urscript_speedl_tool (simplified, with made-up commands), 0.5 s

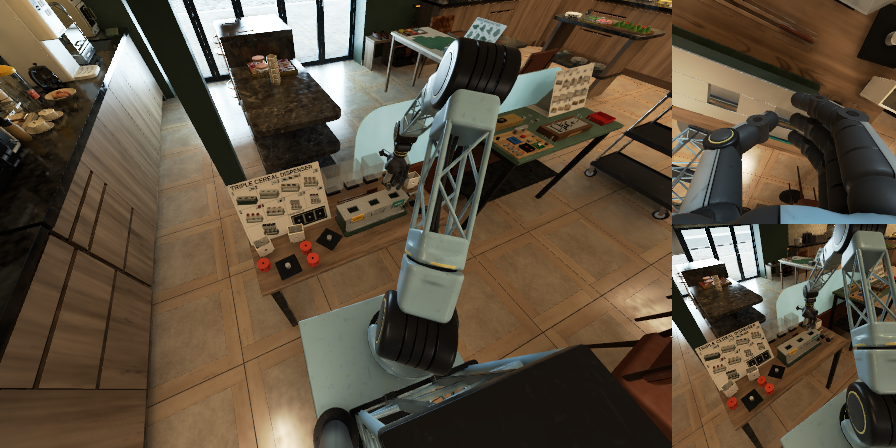R 272 768 810, -1 100 -1, 74 1 67, 14, tips 0 -20 176, 30 18 178, 0 18 178, -30 17 178. Base. Camera 938, 0 80 60, 100 0 0

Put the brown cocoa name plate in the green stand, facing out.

speedl(in_tool([0.041, 0.005, 0.002, 0.07, 0.02, 0.72]), a=5)
rq_move(231)
set_thumb([0.000, 0.000, 0.000])
set_index([0.000, 0.000, 0.000])
set_middle([0.000, 0.000, 0.000])
set_ring([0.000, 0.000, 0.000])
set_base([0.000, 0.000, 0.000])
